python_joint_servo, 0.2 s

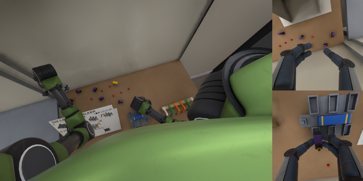R joints -37 -23 106 -30 -105 -56, 263 -143 103, 0 6 -100, -2 100 6, 15, tips 0 -15 145, 12 17 146, -12 17 146. L joints 12 10 112 -30 -97 -135, 510 360 325, -2 -4 -100, 40 92 -5, 31, tips 0 25 146, 12 -24 147, -12 -24 147. Torso joints 845. Base. Camera 86 -18 1006, 36 -12 -93, -32 -95 0
right.servo_j([-0.646, -0.394, 1.851, -0.526, -1.830, -0.982])
right.gripper.move(0.015)
right.move_thumb(0.000, -0.015, 0.145)
right.move_index(0.012, 0.017, 0.146)
right.move_middle(-0.012, 0.017, 0.146)
left.servo_j([0.205, 0.174, 1.950, -0.522, -1.690, -2.362])
left.gripper.move(0.031)
left.move_thumb(0.000, 0.025, 0.146)
left.move_index(0.012, -0.024, 0.147)
left.move_middle(-0.012, -0.024, 0.147)
torso.move(0.845)
base.move(0.000, 0.000, 0.000)

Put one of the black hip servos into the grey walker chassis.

right.servo_j([-0.644, -0.388, 1.807, -0.516, -1.802, -0.956])
right.gripper.move(0.001)
right.move_thumb(0.000, -0.006, 0.141)
right.move_index(0.012, 0.009, 0.143)
right.move_middle(-0.012, 0.010, 0.144)
left.move_index(0.012, -0.023, 0.147)
left.move_middle(-0.012, -0.023, 0.147)
